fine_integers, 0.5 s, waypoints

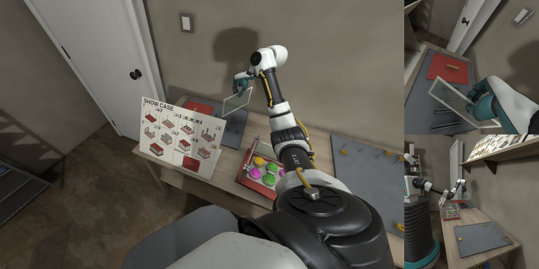R 534 -483 252, -2 0 -100, 97 23 -2, 0, tips 15 39 124, 24 53 125, 6 53 125, -10 41 59, -22 41 53. Base. Camera 77 -42 637, 58 -30 -76, -45 -89 1
53437,-48316,25221,-19408,-24520,238,0,1514,3872,12418,2397,5350,12526,640,5263,12547,-1040,4133,5853,-2175,4101,5264,0,0,0

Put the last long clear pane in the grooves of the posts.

53167,-45625,29233,-21328,-22839,299,8,1613,4612,12249,2336,5115,12448,575,4861,12367,-1008,4113,5887,-2144,4102,5247,-9,16,3
